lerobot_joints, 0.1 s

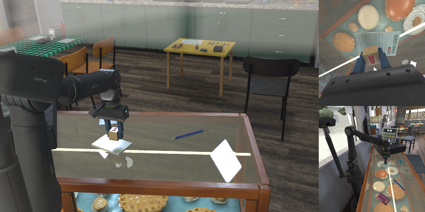R joints 40 15 88 -1 76 2, 374 -299 50, -1 -1 -100, 67 74 -1, 37. Camera -667 -95 676, 84 -31 -44, -36 -93 -3
{"j1.pos": 39.9, "j2.pos": 15.5, "j3.pos": 88.4, "j4.pos": -0.7, "j5.pos": 76.3, "j6.pos": 2.2, "grip.pos": 34}

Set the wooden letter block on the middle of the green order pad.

{"j1.pos": 38.2, "j2.pos": 15.7, "j3.pos": 89.3, "j4.pos": -0.5, "j5.pos": 75.2, "j6.pos": 3.8, "grip.pos": 0}
